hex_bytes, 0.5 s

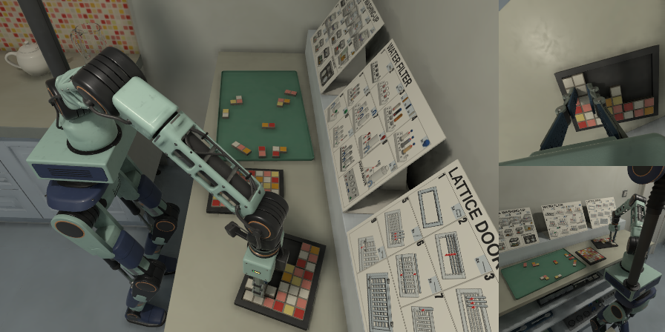R 34 789 356, 0 100 -1, 34 1 94, 24. Base. Camera 835, 1 73 69, 100 -1 0

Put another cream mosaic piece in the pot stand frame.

7F08038307E680B800DF6800800800
